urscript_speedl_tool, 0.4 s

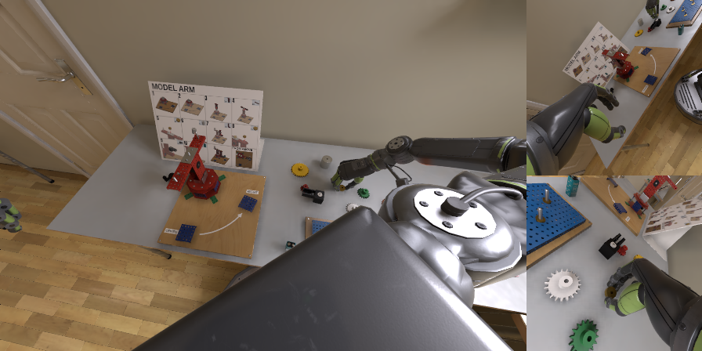R 298 572 345, 0 100 0, -100 0 7, 17, tips 15 28 124, 24 60 126, 6 59 125, -10 40 63, -21 39 56. L -467 305 84, 0 100 0, -58 0 -82, 40, tips 15 -19 125, 23 -74 125, 6 -75 126, -10 -40 66, -21 -39 60. Base. Head -30 55. Camera 1389, 0 82 57, 100 0 0

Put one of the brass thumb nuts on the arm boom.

speedl(in_tool([-0.001, 0.003, -0.022, 0.00, 0.00, 0.00]), a=5) # right
rq_move(250) # right
set_thumb([0.000, 0.003, 0.000]) # right
set_index([-0.001, -0.003, -0.001]) # right
set_middle([0.000, -0.003, 0.000]) # right
set_ring([0.000, -0.001, -0.007]) # right
set_little([-0.001, 0.000, -0.006]) # right
speedl(in_tool([0.000, 0.000, 0.000, 0.00, 0.00, 0.00]), a=5) # left
rq_move(148) # left
set_thumb([0.000, 0.000, 0.000]) # left
set_index([0.000, 0.000, 0.000]) # left
set_middle([0.000, 0.000, 0.000]) # left
set_ring([0.000, 0.000, 0.000]) # left
set_little([0.000, 0.000, 0.000]) # left
set_base([0.000, 0.000, 0.000])
set_head([0.00, 0.00])
